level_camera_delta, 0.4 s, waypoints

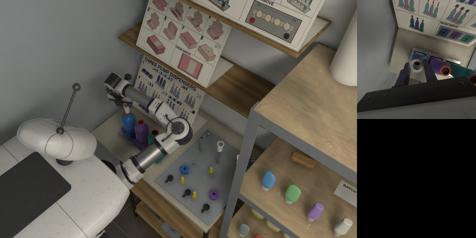R -260 1191 1059, 7 95 30, 97 -1 -23, 33. Base. Camera 1423, 0 78 63, 100 1 0

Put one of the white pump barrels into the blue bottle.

R500512499500527500467
